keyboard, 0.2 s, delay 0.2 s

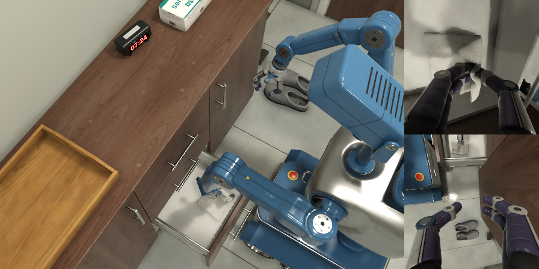R 223 1345 856, -25 96 -12, -82 -14 56, 36, tips 0 -27 145, 12 26 147, -12 26 146. L 31 1746 567, 19 96 23, 58 -30 76, 0, tips 0 14 145, 12 -2 147, -12 -1 146. Camera 1955, -2 90 44, 100 2 0

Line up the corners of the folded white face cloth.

L> a5 f12 s8
